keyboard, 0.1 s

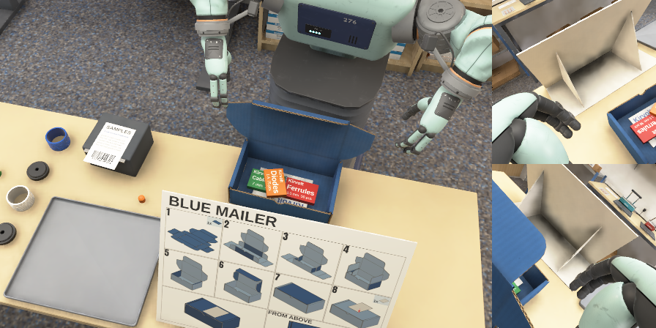R -32 711 639, 13 99 -2, -10 0 -100, 58, tips 13 4 105, 17 75 105, 3 75 105. L 306 681 518, -31 90 30, 25 -23 94, 47, tips 13 -9 104, 17 -69 106, 3 -69 105. Base. Camera 1717, 1 84 54, 100 -2 0

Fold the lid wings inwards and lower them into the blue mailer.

B -4 1 0.0
